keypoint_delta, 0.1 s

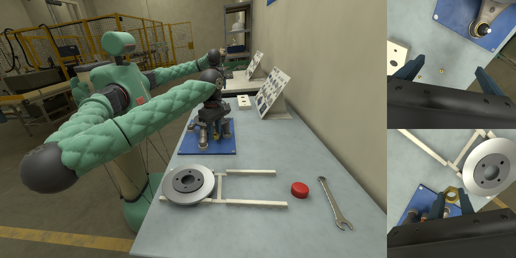R 43 348 612, 0 100 0, -76 0 -65, 29. L 118 321 1205, 0 100 0, -100 0 -8, 110. Base. Camera 535, -6 45 89, 99 12 0

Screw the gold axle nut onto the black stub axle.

R503488540478500483522500520 L500500500 B500500500
